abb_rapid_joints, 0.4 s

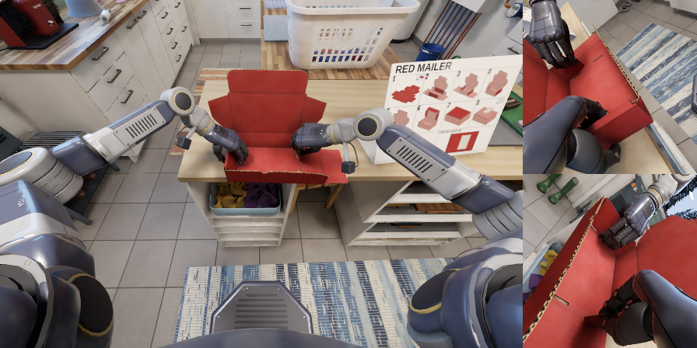R joints 54 72 -86 94 89 -51 -52, 537 -133 947, 36 3 -93, 19 97 11, 0, tips 16 39 124, 21 50 125, 6 54 125, -12 59 121, -27 50 106. L joints 37 78 -86 75 105 -71 -57, 517 108 922, 0 7 -100, -1 100 7, 31, tips 16 -38 122, 21 -83 125, 4 -85 125, -12 -84 121, -28 -90 109. Torso joints 570. Base. Head 0 54. Camera 106 0 1424, 58 0 -81, 0 -100 0
T_ROB_R: MoveAbsJ [54.4,72.0,-85.7,94.2,89.4,-50.7,-51.7], vmax, fine, tool0;
T_ROB_R: g_MoveTo 0.0;
T_ROB_R: Set_thumb [16.0,39.1,124.1];
T_ROB_R: Set_index [21.3,49.5,125.1];
T_ROB_R: Set_middle [5.9,54.0,124.8];
T_ROB_R: Set_ring [-12.3,59.4,121.4];
T_ROB_R: Set_little [-26.8,50.0,106.2];
T_ROB_L: MoveAbsJ [37.4,78.2,-86.4,74.9,104.9,-70.6,-57.3], vmax, fine, tool0;
T_ROB_L: g_MoveTo 31.2;
T_ROB_L: Set_thumb [15.6,-37.5,122.3];
T_ROB_L: Set_index [20.8,-82.7,125.3];
T_ROB_L: Set_middle [4.2,-84.7,125.0];
T_ROB_L: Set_ring [-12.2,-84.2,121.5];
T_ROB_L: Set_little [-27.8,-90.2,108.9];
Set_torso [570.2];
Set_base [0.0,0.0,0.0];
Set_head [0.0,54.3];

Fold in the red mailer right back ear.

T_ROB_R: MoveAbsJ [54.1,72.0,-85.9,93.7,89.5,-51.0,-51.7], vmax, fine, tool0;
T_ROB_R: Set_thumb [24.9,76.1,103.1];
T_ROB_R: Set_index [18.3,26.5,112.1];
T_ROB_R: Set_middle [5.1,40.9,117.8];
T_ROB_R: Set_ring [-11.9,54.8,119.8];
T_ROB_R: Set_little [-22.8,60.8,108.9];
T_ROB_L: MoveAbsJ [37.3,78.3,-86.4,74.8,104.9,-70.7,-57.2], vmax, fine, tool0;
T_ROB_L: g_MoveTo 0.0;
T_ROB_L: Set_thumb [18.8,-67.7,108.3];
T_ROB_L: Set_index [20.4,-58.7,121.5];
T_ROB_L: Set_middle [4.2,-70.2,123.0];
T_ROB_L: Set_ring [-12.2,-75.6,121.0];
T_ROB_L: Set_little [-27.8,-87.7,110.0];
Set_base [0.0,0.1,0.0];
